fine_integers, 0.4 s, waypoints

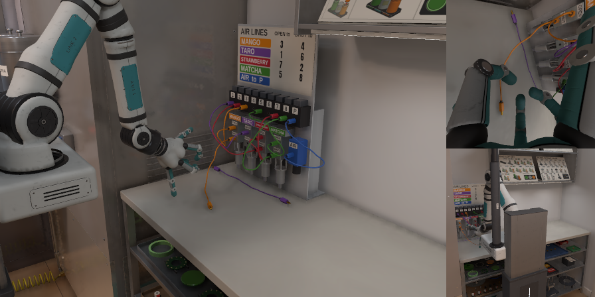R 557 130 126, 82 13 -55, 27 -94 19, 30, tips 0 -24 133, 113 -37 129, 13 18 133, -13 18 133, -113 -37 129. Base. Camera -90 -938 594, 55 77 -32, 81 -59 0
55687,12954,12598,26885,5157,14707,3021,0,-2394,13271,11292,-3681,12891,1337,1825,13313,-1347,1834,13288,-11280,-3656,12926,0,0,0

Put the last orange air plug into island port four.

53983,9813,11608,24246,10963,11260,2803,0,-2237,13266,11326,-3619,12935,1361,1878,13295,-1351,1890,13270,-11256,-3657,12950,-1,-27,0
